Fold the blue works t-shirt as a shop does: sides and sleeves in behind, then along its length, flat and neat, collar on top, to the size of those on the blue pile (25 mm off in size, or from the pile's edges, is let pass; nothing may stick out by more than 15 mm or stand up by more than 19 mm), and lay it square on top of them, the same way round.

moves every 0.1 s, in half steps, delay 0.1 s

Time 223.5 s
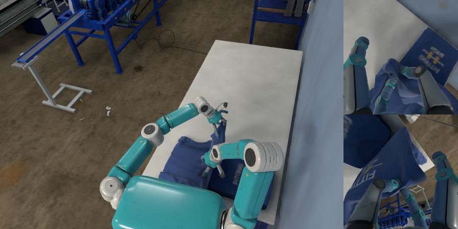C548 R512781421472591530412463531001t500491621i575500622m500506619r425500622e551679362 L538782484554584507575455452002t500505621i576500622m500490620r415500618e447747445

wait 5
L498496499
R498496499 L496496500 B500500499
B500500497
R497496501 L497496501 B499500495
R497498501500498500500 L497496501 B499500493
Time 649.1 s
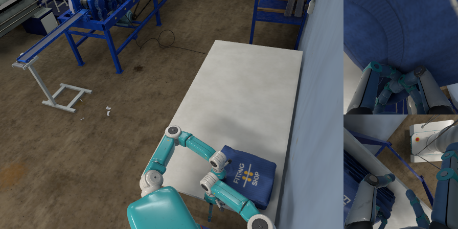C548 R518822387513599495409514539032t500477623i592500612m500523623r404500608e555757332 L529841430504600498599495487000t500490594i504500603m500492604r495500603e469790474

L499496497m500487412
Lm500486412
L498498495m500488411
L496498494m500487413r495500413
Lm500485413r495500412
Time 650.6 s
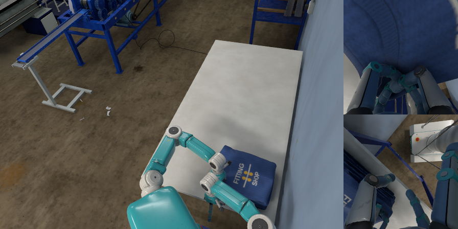C548 R518822387513599495409514539032t500477623i592500612m500523623r404500608e555757332 L528841427504600498599495487000t500490594i504500603m500492604r495500603e470790474

Lm500485413
Lm500487413
Lm500485413
Lm500487413
Lm500485413
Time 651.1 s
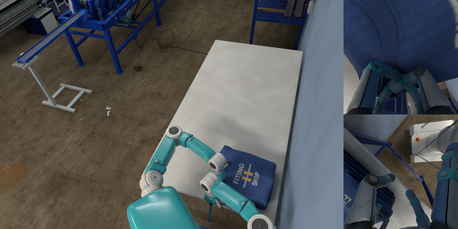C548 R518822387513599495409514539032t500477623i592500612m500523623r404500608e555757332 L528841427504600498599495487000t500490594i504500603m500492604r495500603e470790474

Lm500487413
Lm500485413
Lm500487412
Lm500486412
L496494498m500488411
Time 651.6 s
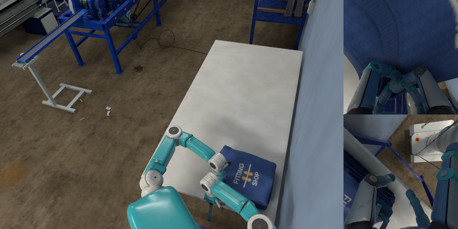C548 R518822387513599495409514539032t500477623i592500612m500523623r404500608e555757332 L528841427504600498599495487000t500490594i504500603m500492604r495500603e470790474

L496488498m500487413
L498482499i516500414m500485413
L500480500i505500414m500492412
L500480500i501500415m500499412
L498480499i500500416m500504414
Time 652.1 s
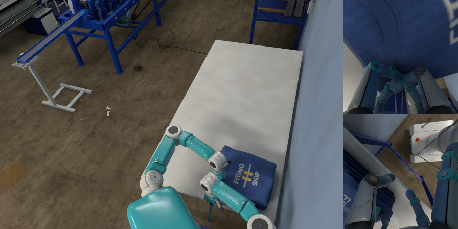C548 R518822387513599495409514539032t500477623i592500612m500523623r404500608e555757332 L528838427505600498599495487000t500490594i504500603m500492604r495500603e470788474

L501476503m500503413
L505470509m500505414
L507466514m500503413
L508464516m500506414
L509464515m500504413
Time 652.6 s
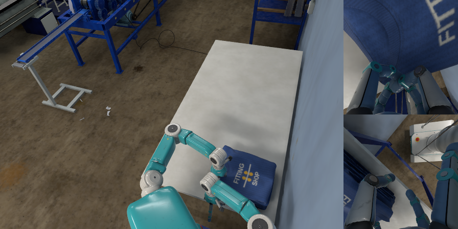C548 R518822387513599495409514539032t500477623i592500612m500523623r404500608e555757332 L529831429505600498599495487000t500490594i504500603m500492604r495500603e470785474

L507464514m500507413
L512466518502502496500m500505414
L518470525501504492500m500503413
L522474531500506489500m500505414
L522474531501506487500m500503413
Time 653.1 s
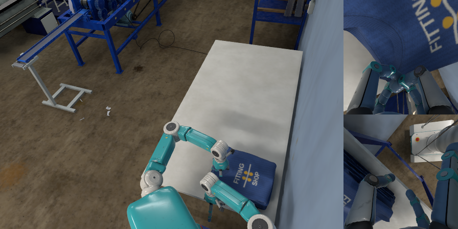C548 R518822387513599495409514539032t500477623i592500612m500523623r404500608e555757332 L533823435508600498599492485000t500490594i504500603m500492604r495500603e469781474

L523472529501506487500m500505414
L523472529503506488500m500503413
L522474531503506488500m500505414
L522474531501506487500m500503413
L515480521501504492500m500506414
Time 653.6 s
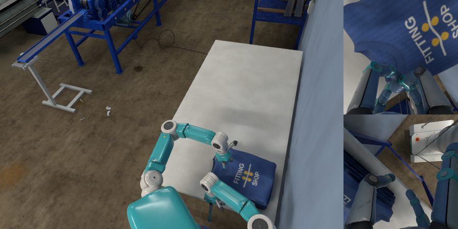C548 R518822387513599495409514539032t500477623i592500612m500523623r404500608e555757332 L540817443519598498596481479000t500490594i504500603m500492604r495500603e466779475

L507488509m500504413
Lm500507413
L499496497m500505414
Lm500503413
Lm500505414
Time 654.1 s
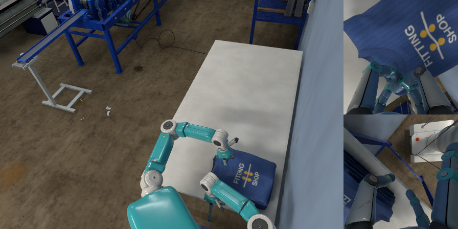C548 R518822387513599495409514539032t500477623i592500612m500523623r404500608e555757332 L542815446522598499595479478000t500490594i504500603m500492604r495500603e466778475

L498498504m500503413
L502502520498498504500m500505414
L508506538499496508500m500503413
L510510545500496511500m500505414
L510508545501496509500m500503413
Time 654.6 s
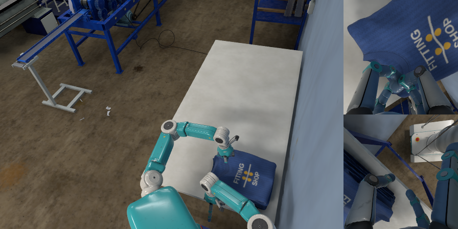C548 R518822387513599495409514539032t500477623i592500612m500523623r404500608e555757332 L543817451518598498596482480000t500490594i504500603m500492604r495500603e466779475

L510508545501494509500m500506414
L509508547501494509500m500504413
L510508545501496509500m500507413
L510508545499496508500m500505414
L510508545498496510500m500503413
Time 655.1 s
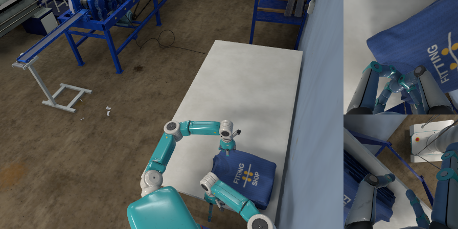C548 R518822387513599495409514539032t500477623i592500612m500523623r404500608e555757332 L546820464509600499598491484000t500490594i504500603m500492604r495500603e470780474

L509510542501496509500m500505414
L505518535m500503413
L500526526m500505414
L497530523m500503413
R498498499 L499528519m500505414
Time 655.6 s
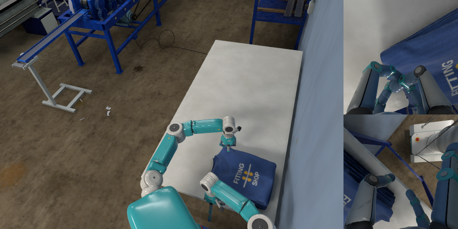C548 R518822387513599495409514539032t500477623i592500612m500523623r404500608e555757332 L547826474504600498599496487000t500490594i504500603m500492604r495500603e473781473

L498516510m500503413
Lm500506414
Lm500504413
Lm500507413
Lm500505414
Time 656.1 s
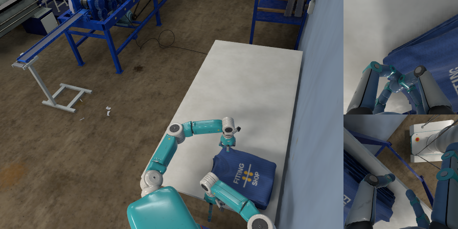C548 R518822387513599495409514539032t500477623i592500612m500523623r404500608e555757332 L547829476504600499599496487000t500490594i504500603m500492604r495500603e473783473

L500502500m500503413
L498506499m500505414
L498508499m500503413
L498506499m500505414
L499508497m500503413
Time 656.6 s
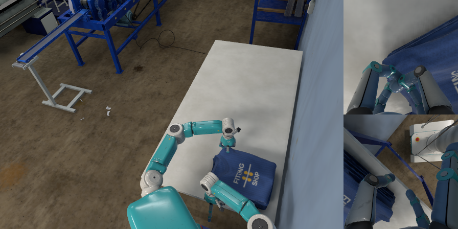C548 R518822387513599495409514539032t500477623i592500612m500523623r404500608e555757332 L547831476504600499599496487000t500490594i504500603m500492604r495500603e473784473

L499508497m500505414
L498508499m500503413
L498506499m500506414
L498506499m500504413
L498506499m500507413
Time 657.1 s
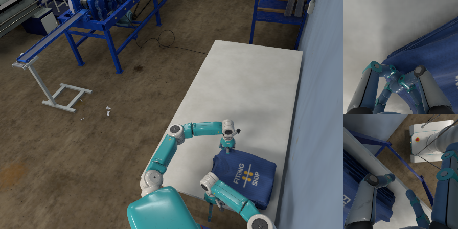C548 R518822387513599495409514539032t500477623i592500612m500523623r404500608e555757332 L547835476504600499599496487000t500490594i504500603m500492604r495500603e473785473

L498508499m500505414
L499508497m500503413
L499504497m500505414
L498500499m500503413
L500500500m500505414
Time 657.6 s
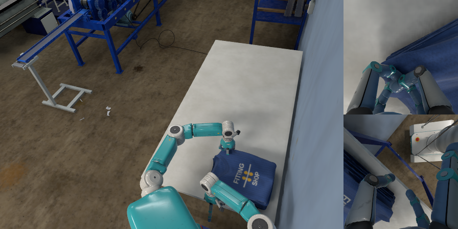C548 R518822387513599495409514539032t500477623i592500612m500523623r404500608e555757332 L547837476504600499599496487000t500490594i504500603m500492604r495500603e473787473

L500500500m500503413
L498500499m500505414
L498500499m500503413
L498500499m500506414
L499502497m500504413
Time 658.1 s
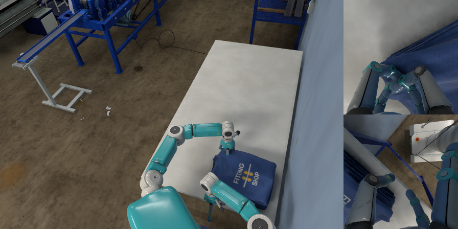C548 R518822387513599495409514539032t500477623i592500612m500523623r404500608e555757332 L547838476504600499599496487000t500490594i504500603m500492604r495500603e473787473

L499502497m500507413
L498500499m500505414
L498500499m500503413
L498500499m500505414
L498500499m500503413
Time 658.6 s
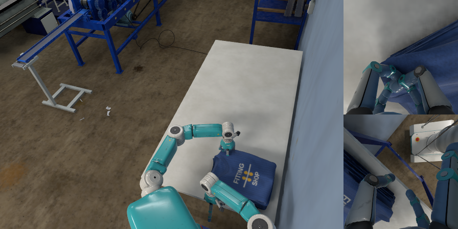C548 R518822387513599495409514539032t500477623i592500612m500523623r404500608e555757332 L547840476504600499599496487000t500490594i504500603m500492604r495500603e473788473

L498502499m500505414
L498502499m500503413
L498500499m500505414
L498500499m500503413r494500411
L498502499m500506414r491500411
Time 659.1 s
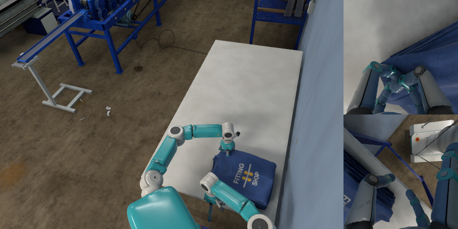C548 R518822387513599495409514539032t500477623i592500612m500523623r404500608e555757332 L547841476504600499599496487000t500490594i504500603m500492604r495500603e473788473

L498502499m500504413r485500410
L498500499m500507413r483500413
L498500499m500499412
L498502499m500489409
L498496499m500488411
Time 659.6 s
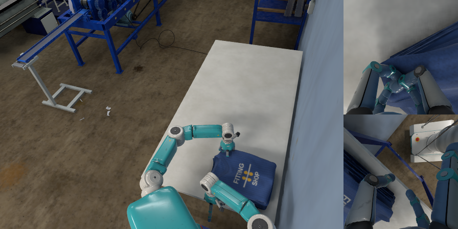C548 R518822387513599495409514539032t500477623i592500612m500523623r404500608e555757332 L547842476504600499599496487000t500490594i504500603m500492604r495500603e473789473

Li501500415
Li503500414m500486413
Li501500416m500487412
Li500500416m500485413
Lm500487413
Lm500485413
L499498497m500487413
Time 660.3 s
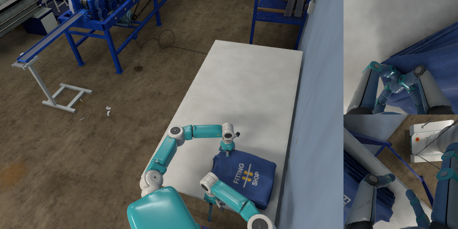C548 R518822387513599495409514539032t500477623i592500612m500523623r404500608e555757332 L547842476504600499599496487000t500490593i504500603m500492604r495500603e473789473

Lm500485413
L498496495m500487413
L496496494m500488411
L495496496m500486413
L495498496m500487412
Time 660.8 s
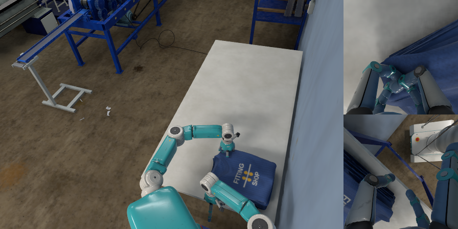C548 R518822387513599495409514539032t500477623i592500612m500523623r404500608e555757332 L547842475504600499599496487000t500490593i504500603m500492604r495500603e472789473

L496498494m500485413
Lm500487413
L497496497m500485413
L498496495m500487413
L496496494m500485413
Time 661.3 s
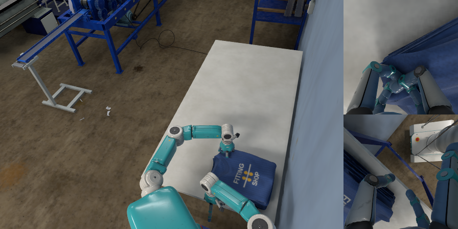C548 R518822387513599495409514539032t500477623i592500612m500523623r404500608e555757332 L546842474504600499599496487000t500490593i504500603m500492604r495500603e472789473

Lm500487413
L497496497i501500415m500488411
L496496494i508500413m500486413
Li515500412m500487412r486500413
Li517500414m500485413r497500413
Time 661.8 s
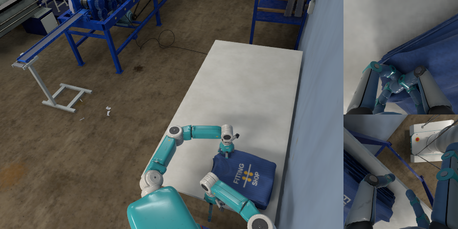C548 R518822387513599495409514539032t500477623i592500612m500523623r404500608e555757332 L545842473504600499599496487000t500490593i504500603m500492604r495500603e471789473

Li518500415m500487413r500500414
Lm500485413r501500414
Lm500487413
L500490500m500485413
L500484500m500487413
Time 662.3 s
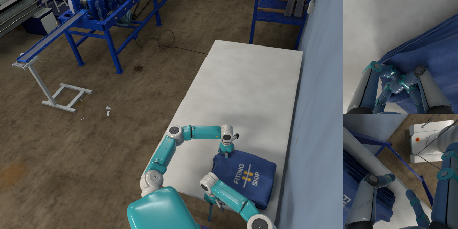C548 R518822387513599495409514539032t500477623i592500612m500523623r404500608e555757332 L545842473504600499599496487000t500490593i504500603m500492604r495500603e471789473

L498480499i510500414m500494411
L498480499i503500415m500500412
L498480499i501500416m500505414
L498480499i500500416m500503413
L498480499m500505414
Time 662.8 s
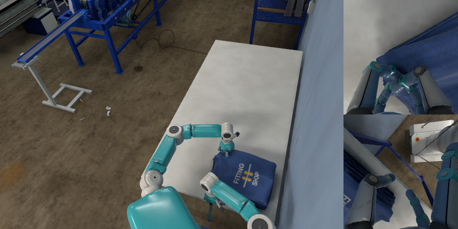C548 R518822387513599495409514539032t500477623i592500612m500523623r404500608e555757332 L545837473504600499599496487000t500490593i504500603m500492604r495500603e471787474

L498480499m500503413
L498480499m500505414
L501478498m500503413
L510474491500502500500m500505414
L520470482m500507414
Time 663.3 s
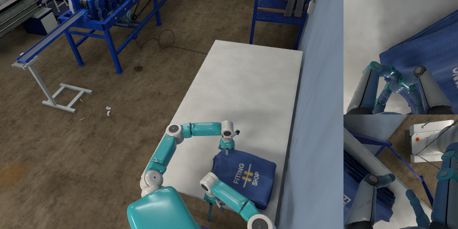C548 R518822387513599495409514539032t500477623i592500612m500523623r404500608e555757332 L546833473504600499599496487000t500490593i504500603m500492604r495500603e471785474

L524468479501504498500m500504413
L524466479501504498500m500506414
L524466479502504496500m500503413
L524468479503504497500m500505414
L524466479503504499500m500503413
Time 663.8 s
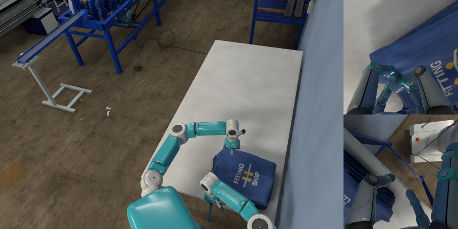C548 R518822387513599495409514539032t500477623i592500612m500523623r404500608e555757332 L553825468506600499598494483000t500490593i504500603m500492604r495500603e478782471

L524466479501504498500m500505414
L524466478501506498500m500503413
L523468481501504498500m500505414
R498498499 L513482488501502498500m500507414
L503492497m500504413
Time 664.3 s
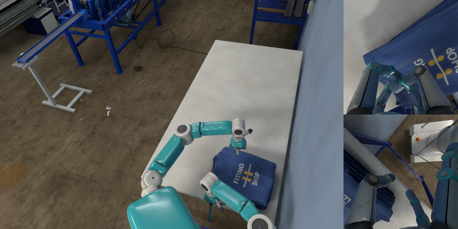C548 R518822387513599495409514539032t500477623i592500612m500523623r404500608e555757332 L560817462507600500598493479000t500490593i504500603m500492604r495500603e485778467

Lm500506414
Lm500503413
L499500497m500505414
L503510497m500503413
L510520497502498501500m500505414
L512526496m500503413
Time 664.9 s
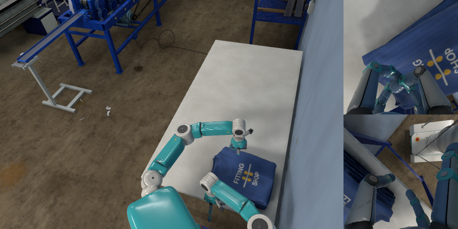C548 R518822387513599495409514539032t500477623i592500612m500523623r404500608e555757332 L560818462508600500597493479000t500490593i504500603m500492604r495500603e486778466

L512526496m500505414
L512524496500498500500m500507414
L512524496m500504413
L512524496502498501500m500506414
L512524496m500503413
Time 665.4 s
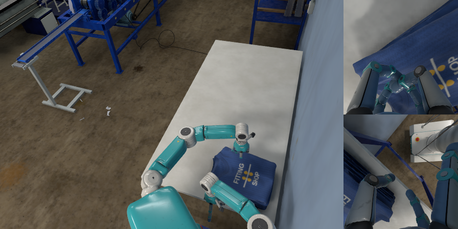C548 R518822387513599495409514539032t500477623i592500612m500523623r404500608e555757332 L564826462507600501598494481000t500490593i504500603m500492604r495500603e489782464

L508512497500498500500m500505414
L501502498m500503413
Lm500505414
Lm500503413
Lm500505414
L498502499m500507414
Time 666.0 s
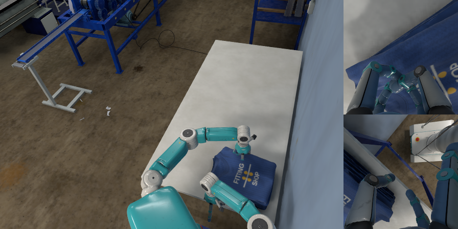C548 R518822387513599495409514539032t500477623i592500612m500523623r404500608e555757332 L566829461506600501598494482000t500490593i504500603m500492604r495500603e491783462

L498506499m500504413
L498508499m500506414
L498508499m500503413
L499508497m500505414
L501508498m500503413
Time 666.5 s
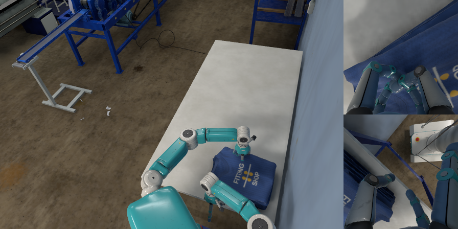C548 R518822387513599495409514539032t500477623i592500612m500523623r404500608e555757332 L566832461506600501598494482000t500490593i504500603m500492604r495500603e491784463

L500508500m500505414
L497508501m500503413
L496508498m500505414
L498508499m500507414
L498508499m500504413
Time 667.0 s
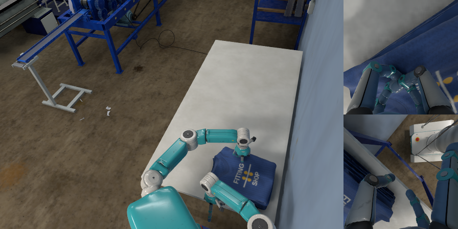C548 R518822387513599495409514539032t500477623i592500612m500523623r404500608e555757332 L566835461506600501598494482000t500490593i504500603m500492604r495500603e491786463

L498508499m500506414
L498506499m500503413
L500502500m500505414
L500502500m500503413
L498502499m500505414
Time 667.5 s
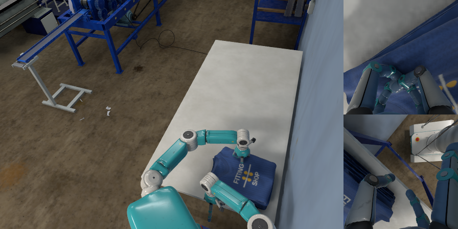C548 R518822387513599495409514539032t500477623i592500612m500523623r404500608e555757332 L566837461506600501598494482000t500490593i504500603m500492604r495500603e491787462

Lm500503413
L498500499m500505414r498500413
L498502499m500507414r491500411
L498502499m500504413r485500411
L498502499r483500413
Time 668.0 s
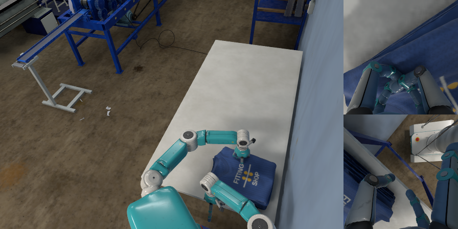C548 R518822387513599495409514539032t500477623i592500612m500523623r404500608e555757332 L566838461506600501598494482000t500490593i504500603m500492604r495500603e490788462

L498502499m500494410r483500414
L498502499m500490409
L498504499m500486412
Lm500487413
L500502500m500485413
